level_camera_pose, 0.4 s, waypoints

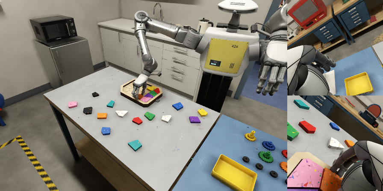R -30 652 912, -10 99 -9, -67 -14 -73, 44, tips 14 20 134, 26 80 136, 7 81 135, -11 47 60. L 432 304 510, 0 100 0, 42 0 91, 104, tips 9 10 133, 25 -112 135, 7 -113 135, -11 -113 131. Base. Camera 1543, 0 58 81, 100 0 0
R492663478490599491433486427044t500500500i500500500m500500500r500500500 L608576378500600500542500591104t500500500i500500500m500500500r500500500 B500500500

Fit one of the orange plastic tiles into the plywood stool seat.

R492663478490599491433487427046t500499500i500501500m500501500r500499500
